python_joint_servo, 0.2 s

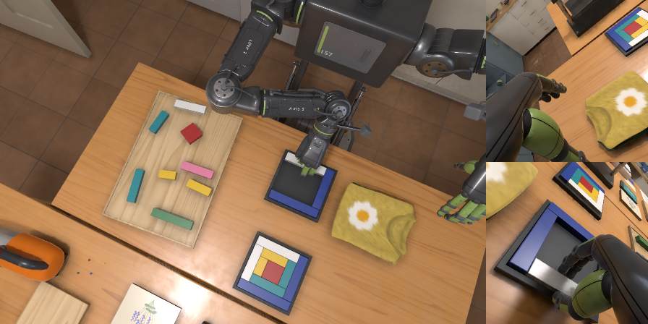R joints 85 8 -96 121 45 -103 111, 373 41 28, 5 -2 -100, 100 -2 5, 26, tips 15 27 124, 23 67 126, 7 67 126, -10 43 56, -22 42 51. L joints 4 114 27 119 105 -74 39, 384 329 291, 0 0 -100, -100 0 0, 96, tips 15 12 123, 21 -106 124, 4 -106 125, -13 -107 122, -28 -104 102. Torso joints 369. Base. Camera 692 -32 1014, -24 -12 -96, -41 91 -1
right.servo_j([1.480, 0.145, -1.683, 2.113, 0.790, -1.804, 1.932])
right.gripper.move(0.026)
right.move_thumb(0.015, 0.027, 0.124)
right.move_index(0.023, 0.067, 0.126)
right.move_middle(0.007, 0.067, 0.126)
right.move_ring(-0.010, 0.043, 0.056)
right.move_little(-0.022, 0.042, 0.051)
left.servo_j([0.077, 1.991, 0.476, 2.070, 1.825, -1.292, 0.677])
left.gripper.move(0.096)
left.move_thumb(0.015, 0.012, 0.123)
left.move_index(0.021, -0.106, 0.124)
left.move_middle(0.004, -0.106, 0.125)
left.move_ring(-0.013, -0.107, 0.122)
left.move_little(-0.028, -0.104, 0.102)
torso.move(0.369)
base.move(0.000, 0.000, 0.000)

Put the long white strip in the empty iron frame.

right.servo_j([1.479, 0.144, -1.685, 2.114, 0.787, -1.804, 1.933])
right.gripper.move(0.035)
right.move_thumb(0.015, 0.022, 0.124)
right.move_index(0.023, 0.071, 0.125)
right.move_middle(0.007, 0.071, 0.125)
right.move_ring(-0.010, 0.041, 0.059)
right.move_little(-0.022, 0.041, 0.054)
